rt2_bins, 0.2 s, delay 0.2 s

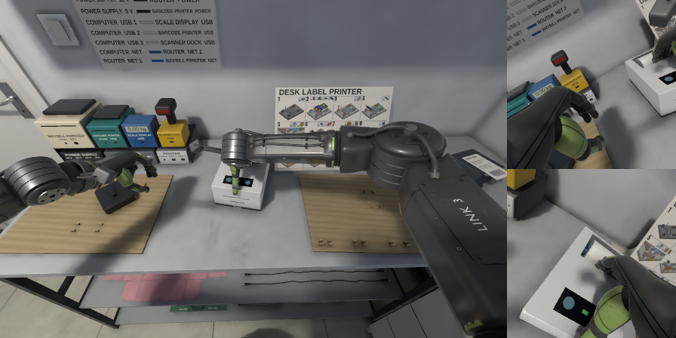R 567 43 913, 3 5 -100, 98 -18 2, 96, tips 15 -20 119, 21 111 121, 5 107 125, -13 110 120, -29 104 102. L 488 285 972, 23 -26 -94, -96 8 -26, 29, tips 15 -25 124, 23 -69 126, 6 -69 125, -10 -40 66, -22 -39 60. Base. Head 0 43. Camera 106 3 1380, 72 0 -69, 0 -100 0

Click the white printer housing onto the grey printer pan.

0 128 128 126 128 130 128 0 128 128 128 128 129 128 128 129 128 128 128 128 128 128 128 128 128 128 128 128 128 177 128 128 128 128 128 128 128 128 128 128 128 128 128 128 128 128 128 128 128 128
